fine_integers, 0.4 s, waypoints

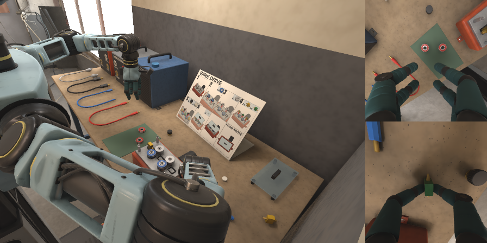R 350 -347 844, -1 0 -100, -95 -30 0, 9, tips 19 -8 131, 19 17 132, -19 66 131, -19 -66 131. L 438 150 1042, 0 0 -100, -64 -77 0, 28, tips 19 22 131, 19 -22 131, -19 -21 131, -19 22 131. Base. Camera 92 -562 1456, 55 60 -58, 76 -65 6
35007,-34652,84395,25360,-18521,-95,910,1858,-832,13112,1857,1698,13183,-1857,6580,13117,-1857,-6573,13120,43815,14959,104167,-29501,10688,-39,2780,1866,2182,13090,1857,-2219,13089,-1857,-2126,13075,-1857,2176,13085,0,0,0

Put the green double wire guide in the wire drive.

35371,-34419,97060,25348,-18638,-49,0,1858,-117,12802,1857,535,12776,-1857,6567,13123,-1857,-6567,13122,43813,14954,104171,-29506,10691,-41,2746,1865,2154,13098,1857,-2315,13086,-1857,-2080,13011,-1857,2104,13119,-6,3,1
